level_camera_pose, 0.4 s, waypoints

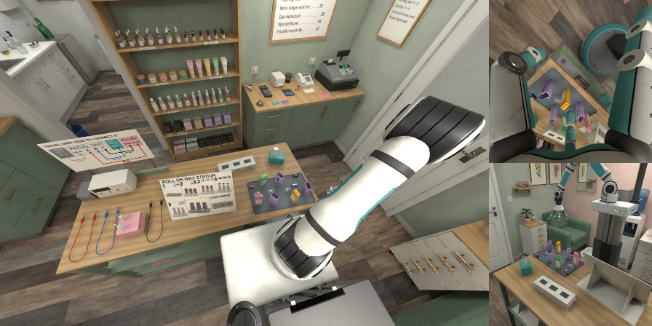R 513 794 364, 0 100 -1, -99 0 -14, 120, tips 0 -71 147, 111 -36 131, 39 54 147, -39 54 147, -111 -36 131. Base. Head -14 53. Camera 1074, 0 80 61, 100 0 0
R628699341500600499401500486120t500500500i500500500m500500500r500500500l500500500 B500500500 E500500

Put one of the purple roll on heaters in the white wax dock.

R619707360500600500400500493091t500512500i502499499m489486500r511486500l498499499
